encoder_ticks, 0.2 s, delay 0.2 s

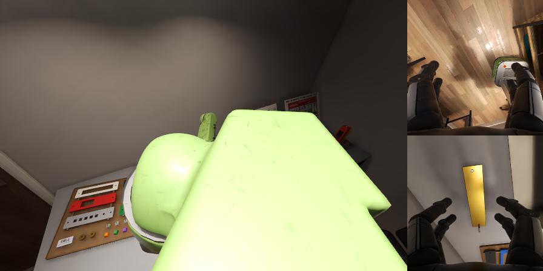R joints 91 38 30 21 146 109 -48, 76 -775 113, 1 0 -100, -21 98 0, 81, tips 18 -50 147, 18 47 147, -18 47 147, -18 -47 147. L joints 43 21 39 58 106 163 153, 455 545 215, 0 0 -100, 0 -100 0, 126, tips 18 74 147, 18 -74 147, -18 -74 147, -18 74 147. Torso joints 779. Base. Head -85 40. Camera 40 -86 836, 7 -77 -64, -100 -9 0
3081,2479,2394,2290,3705,3289,1500,81,18,-50,147,18,47,147,-18,47,147,-18,-47,147,2537,2292,2490,2703,3257,3907,3792,126,18,74,147,18,-74,147,-18,-74,147,-18,74,147,779,0,0,2048,1081,2500

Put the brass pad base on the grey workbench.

3074,2489,2348,2288,3727,3234,1480,75,18,-44,147,18,45,147,-18,45,147,-18,-45,147,2538,2291,2491,2703,3257,3907,3791,126,18,74,147,18,-74,147,-18,-74,147,-18,74,147,779,0,0,2048,1081,2500
